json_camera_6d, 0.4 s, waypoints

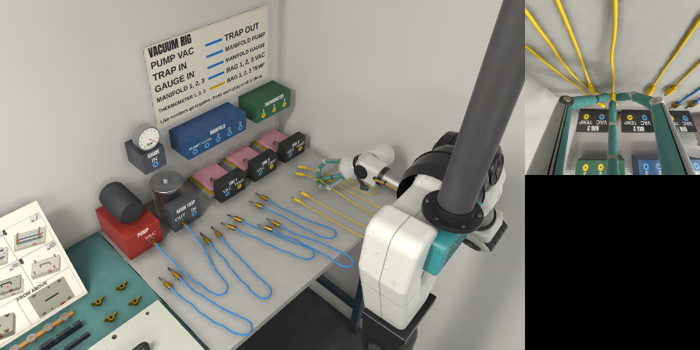R 209 14 1648, -52 24 82, -85 -1 -53, 8, tips 0 -11 199, 10 7 199, -6 4 198. Base. Camera 1101, 0 -77 -64
{"arm": {"position": [0.209, 0.014, 1.648], "rotation": [0.120, 0.971, -0.205, -0.848, -0.007, -0.530], "gripper": 0.008, "thumb": [0.000, -0.011, 0.199], "index": [0.010, 0.007, 0.199], "middle": [-0.006, 0.004, 0.198]}, "base": [0.000, 0.000, 0.000]}

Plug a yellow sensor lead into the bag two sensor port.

{"arm": {"position": [0.177, 0.004, 1.649], "rotation": [0.116, 0.973, -0.199, -0.845, -0.009, -0.534], "gripper": 0.000, "thumb": [0.000, -0.008, 0.198], "index": [0.008, 0.003, 0.198], "middle": [-0.005, 0.003, 0.198]}, "base": [0.000, 0.000, 0.000]}
